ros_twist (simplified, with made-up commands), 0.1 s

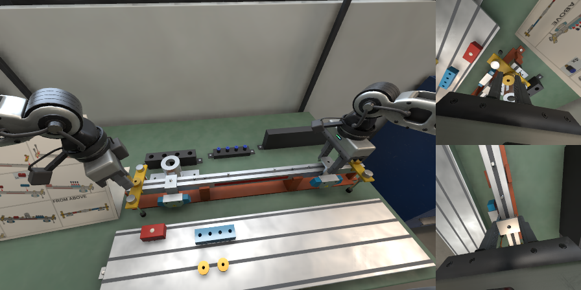R 386 -369 109, 0 0 -100, 100 -1 0, 41. L 374 189 144, 5 -10 -99, 88 48 0, 23. Base. Head -7 46. Camera 120 -10 502, 69 -8 -72, -12 -99 0

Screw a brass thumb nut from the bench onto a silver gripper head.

right_twist: {linear: {x: -0.007, y: 0.001, z: -0.041}, angular: {x: 0.00, y: 0.00, z: 0.00}}
right_gripper: {position: 0.031}
left_twist: {linear: {x: 0.026, y: -0.244, z: 0.014}, angular: {x: 0.00, y: -0.06, z: 0.85}}
left_gripper: {position: 0.000}
cmd_vel: {linear: {x: 0.000, y: 0.000}, angular: {z: 0.00}}
head: {pan: 0.00, tilt: 0.00}
